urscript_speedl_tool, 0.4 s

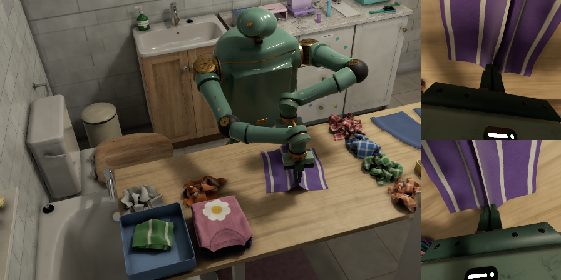R 256 1184 1236, 5 100 0, 100 -5 1, 3. L 254 1184 1460, 4 100 -1, -100 4 -2, 3. Base. Camera 1243, -4 62 79, 100 7 0

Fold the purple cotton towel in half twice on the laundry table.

speedl(in_tool([-0.004, 0.031, -0.110, -0.18, -0.01, 0.07]), a=5) # right
rq_move(244) # right
speedl(in_tool([0.003, -0.041, -0.112, 0.18, 0.01, 0.05]), a=5) # left
rq_move(244) # left
set_base([0.000, 0.000, 0.000])
